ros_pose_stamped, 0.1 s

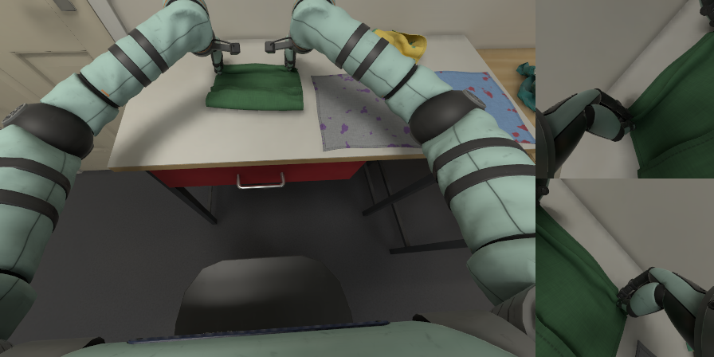R 699 -99 864, 4 0 -100, 100 0 4, 0, tips 12 40 102, 18 45 105, 2 44 104. L 699 98 863, 3 -1 -100, -100 0 -3, 0, tips 15 -35 103, 18 -46 105, 5 -40 102. Base. Head -3 52. Camera 191 -4 1243, 41 -4 -91, -6 -100 1
right_pose: {position: {x: 0.6995, y: -0.0993, z: 0.8637}, orientation: {x: 0.709, y: 0.705, z: 0.013, w: 0.012}}
right_gripper: {position: 0.0000}
right_thumb: {thumb_x: 0.0120, thumb_y: 0.0397, thumb_z: 0.1019}
right_index: {index_x: 0.0177, index_y: 0.0448, index_z: 0.1046}
right_middle: {middle_x: 0.0017, middle_y: 0.0440, middle_z: 0.1041}
left_pose: {position: {x: 0.6994, y: 0.0981, z: 0.8625}, orientation: {x: -0.706, y: 0.707, z: -0.014, w: 0.010}}
left_gripper: {position: 0.0000}
left_thumb: {thumb_x: 0.0149, thumb_y: -0.0348, thumb_z: 0.1027}
left_index: {index_x: 0.0181, index_y: -0.0464, index_z: 0.1051}
left_middle: {middle_x: 0.0046, middle_y: -0.0397, middle_z: 0.1017}
base: {forward: 0.0000, left: 0.0000, turn_left: 0.000}
head: {pan: -0.058, tilt: 0.902}

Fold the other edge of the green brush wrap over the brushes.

right_pose: {position: {x: 0.6963, y: -0.0989, z: 0.8743}, orientation: {x: 0.713, y: 0.701, z: 0.021, w: 0.022}}
right_thumb: {thumb_x: 0.0178, thumb_y: 0.0655, thumb_z: 0.0857}
right_index: {index_x: 0.0161, index_y: 0.0235, index_z: 0.0927}
right_middle: {middle_x: 0.0039, middle_y: 0.0354, middle_z: 0.0991}
left_pose: {position: {x: 0.6970, y: 0.0984, z: 0.8715}, orientation: {x: -0.700, y: 0.714, z: -0.019, w: 0.020}}
left_thumb: {thumb_x: 0.0178, thumb_y: -0.0629, thumb_z: 0.0862}
left_index: {index_x: 0.0158, index_y: -0.0233, index_z: 0.0927}
left_middle: {middle_x: 0.0044, middle_y: -0.0355, middle_z: 0.0994}
base: {forward: -0.0001, left: 0.0000, turn_left: 0.000}
